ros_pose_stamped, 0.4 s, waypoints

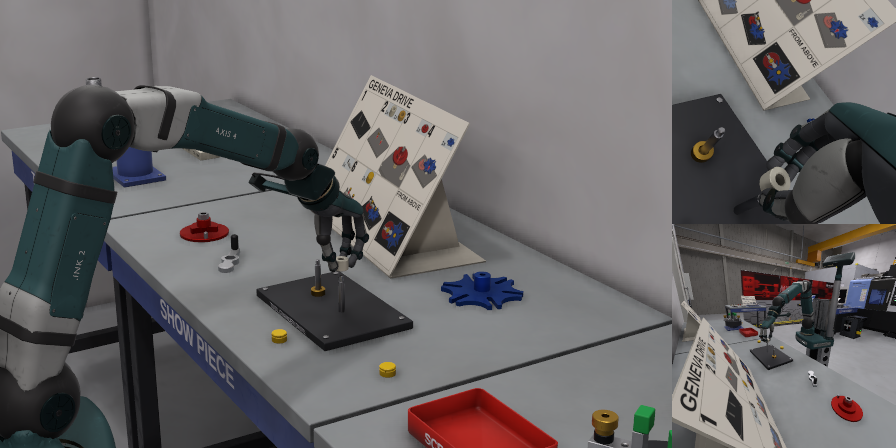R 543 321 99, 1 1 -100, 85 53 1, 16, tips 15 32 123, 24 62 125, 6 63 125. Base. Camera 101 -1274 762, 25 91 -34, 96 -27 -1
pose: {position: {x: 0.5426, y: 0.3206, z: 0.0990}, orientation: {x: 0.486, y: 0.874, z: 0.007, w: 0.002}}
gripper: {position: 0.0158}
thumb: {thumb_x: 0.0153, thumb_y: 0.0316, thumb_z: 0.1233}
index: {index_x: 0.0242, index_y: 0.0623, index_z: 0.1250}
middle: {middle_x: 0.0060, middle_y: 0.0626, middle_z: 0.1249}
base: {forward: 0.0000, left: 0.0000, turn_left: 0.000}

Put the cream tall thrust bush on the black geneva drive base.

pose: {position: {x: 0.5404, y: 0.3125, z: 0.0988}, orientation: {x: 0.488, y: 0.873, z: 0.003, w: 0.001}}
gripper: {position: 0.0008}
thumb: {thumb_x: 0.0163, thumb_y: 0.0443, thumb_z: 0.1192}
index: {index_x: 0.0230, index_y: 0.0554, index_z: 0.1230}
middle: {middle_x: 0.0058, middle_y: 0.0555, middle_z: 0.1223}
